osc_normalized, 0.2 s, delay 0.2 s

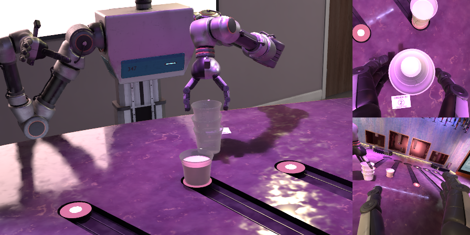R 326 -427 301, 97 21 -7, 22 -92 33, 126, tips 0 -75 145, 23 74 147, 0 74 147, -23 74 147. L 636 4 152, 37 -15 -92, -41 -91 -1, 99, tips 0 60 145, 23 -57 146, 0 -57 146, -23 -57 146. Camera 2099 -623 673, -89 32 -33, 35 93 -5

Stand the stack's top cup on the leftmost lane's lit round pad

[0.000, 0.000, 0.000, 0.000, 0.000, 0.000, -1.00, 0.000, 0.000, 0.000, 0.000, 0.000, 0.000, 0.000, 0.000, 0.000, 0.000, 0.000, 0.000, 0.000, 0.000, 0.000, 0.000, 0.000, 0.000, -0.37, 0.000, -0.014, 0.000, 0.000, 0.024, 0.000, 0.000, 0.024, 0.000, 0.000, 0.024, 0.000]
